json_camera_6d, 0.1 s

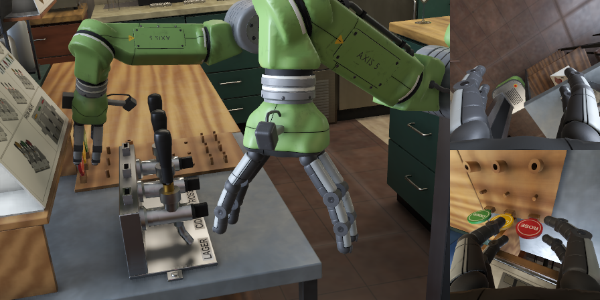R -295 -8 1167, -23 74 63, 19 67 -72, 63, tips 19 -40 147, 18 40 146, -18 39 146, -18 -39 147. L 70 90 644, 0 98 21, -92 -9 38, 126, tips 18 74 147, 18 -74 147, -18 -74 147, -18 74 147. Base. Camera 501, -7 -92 -38
{"right": {"position": [-0.295, -0.008, 1.167], "rotation": [0.955, 0.042, 0.295, 0.191, 0.672, -0.715], "gripper": 0.063, "thumb": [0.019, -0.040, 0.147], "index": [0.018, 0.040, 0.146], "middle": [-0.018, 0.039, 0.146], "ring": [-0.018, -0.039, 0.147]}, "left": {"position": [0.070, 0.090, 0.644], "rotation": [-0.392, 0.191, -0.900, -0.920, -0.085, 0.383], "gripper": 0.126, "thumb": [0.018, 0.074, 0.147], "index": [0.018, -0.074, 0.147], "middle": [-0.018, -0.074, 0.147], "ring": [-0.018, 0.074, 0.147]}, "base": [0.000, 0.000, 0.000]}

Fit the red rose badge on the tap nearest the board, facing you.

{"right": {"position": [-0.293, 0.010, 1.174], "rotation": [0.955, 0.045, 0.294, 0.191, 0.664, -0.723], "gripper": 0.064, "thumb": [0.019, -0.039, 0.147], "index": [0.018, 0.040, 0.147], "middle": [-0.018, 0.039, 0.147], "ring": [-0.018, -0.039, 0.147]}, "left": {"position": [0.070, 0.090, 0.644], "rotation": [-0.392, 0.190, -0.900, -0.920, -0.086, 0.383], "gripper": 0.126, "thumb": [0.018, 0.074, 0.147], "index": [0.018, -0.074, 0.147], "middle": [-0.018, -0.074, 0.147], "ring": [-0.018, 0.074, 0.147]}, "base": [0.000, 0.000, 0.000]}
